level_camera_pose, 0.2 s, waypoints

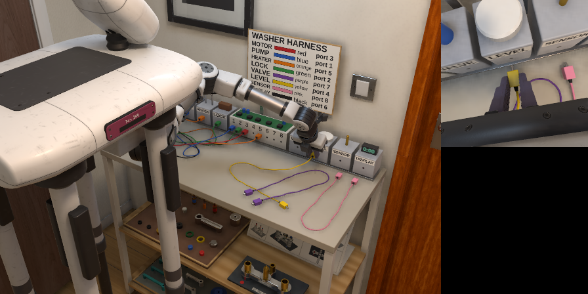R 330 900 1413, 29 87 41, 82 0 -58, 17. Base. Camera 965, -1 52 85, 100 1 0
R583725603529587541582500442017 B500500500

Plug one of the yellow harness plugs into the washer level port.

R583728604528587541582500443000
